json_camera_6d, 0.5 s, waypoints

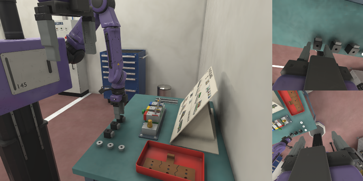R -137 -86 362, 2 94 35, -47 32 -82, 94. L -89 127 876, 2 94 35, -30 34 -89, 47. Base. Camera 468, -2 -94 -35
{"right": {"position": [-0.137, -0.086, 0.362], "rotation": [0.883, 0.148, -0.446, -0.470, 0.317, -0.824], "gripper": 0.094}, "left": {"position": [-0.089, 0.127, 0.876], "rotation": [0.954, 0.090, -0.286, -0.300, 0.340, -0.891], "gripper": 0.047}, "base": [0.000, 0.000, 0.000]}

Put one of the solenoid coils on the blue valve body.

{"right": {"position": [-0.137, -0.086, 0.362], "rotation": [0.883, 0.148, -0.446, -0.470, 0.317, -0.824], "gripper": 0.094}, "left": {"position": [-0.088, 0.147, 0.884], "rotation": [0.954, 0.087, -0.287, -0.300, 0.339, -0.892], "gripper": 0.047}, "base": [0.000, 0.000, 0.000]}
